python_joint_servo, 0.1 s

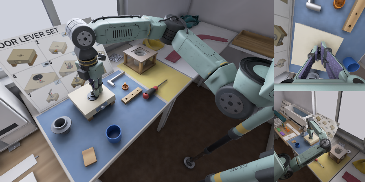R joints 19 102 -82 97 102 -97 -28, 673 260 86, 1 0 -100, -95 -30 -1, 8. Torso joints 567. Base. Camera 302 421 504, 44 -50 -75, -72 -69 4
arm.servo_j([0.337, 1.773, -1.427, 1.687, 1.783, -1.686, -0.496])
arm.gripper.move(0.008)
torso.move(0.567)
base.move(0.000, 0.000, 0.000)

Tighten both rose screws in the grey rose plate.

arm.servo_j([0.336, 1.772, -1.429, 1.685, 1.784, -1.687, -0.486])
arm.gripper.move(0.000)
